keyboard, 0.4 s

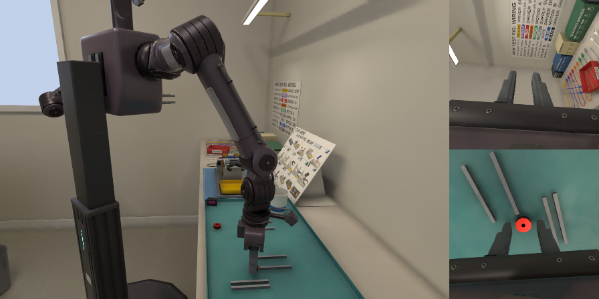R 84 456 557, 0 100 0, -18 0 -98, 38. L -292 90 1430, 89 -1 46, 0 100 0, 24. Base. Camera 1349, 0 26 97, 100 -2 0

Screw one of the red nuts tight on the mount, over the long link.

R> f9 w1
